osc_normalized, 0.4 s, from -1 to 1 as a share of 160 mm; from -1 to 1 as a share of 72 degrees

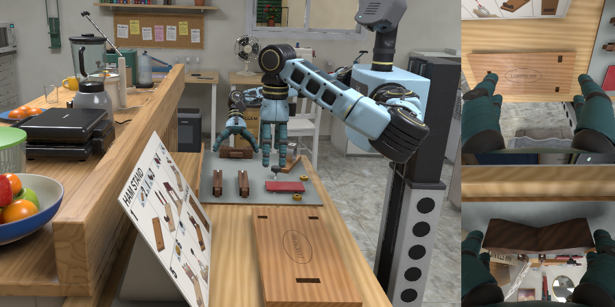R 487 -275 38, -2 65 -76, -100 -3 0, 112, tips 19 -82 121, 19 83 121, -19 82 121, -19 -82 121. L 411 368 245, 0 0 -100, 0 -100 0, 112, tips 19 66 131, 19 -66 131, -19 -66 131, -19 66 131. Base. Camera 512 1361 573, 0 -95 -32, -100 -1 3

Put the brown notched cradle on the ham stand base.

[0.000, -0.004, -0.006, 0.000, 0.000, 0.000, -1.00, 0.000, 0.000, 0.000, 0.000, 0.000, 0.000, 0.000, 0.000, 0.000, 0.000, 0.000, 0.000, 0.000, 0.000, 0.000, 0.000, 0.000, 0.000, -1.00, 0.000, 0.000, 0.000, 0.000, 0.000, 0.000, 0.000, 0.000, 0.000, 0.000, 0.000, 0.000, 0.000, 0.000, 0.000]
